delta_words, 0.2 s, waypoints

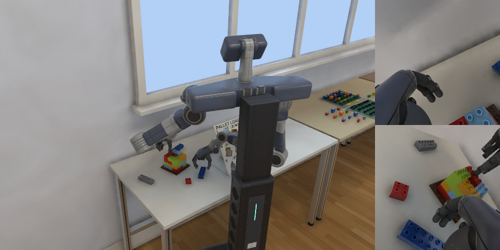R 76 1084 1593, 0 100 0, -98 0 22, 52, tips 15 13 124, 23 80 125, 7 80 126, -10 41 66, -22 39 60. L -145 1039 1701, 1 100 1, 78 0 -62, 52, tips 14 -13 124, 24 -80 125, 6 -80 125, -10 -40 65, -21 -39 58. Base. Camera 1917, 0 46 89, 100 1 0

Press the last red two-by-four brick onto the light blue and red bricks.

R right 0 tipaway 0 open 1t500500500i500500500r500500500l500500500 L down 17 near 2 tipaway 0 open 1t501500500i500500500m500500500r500500501l501500501 B500500500
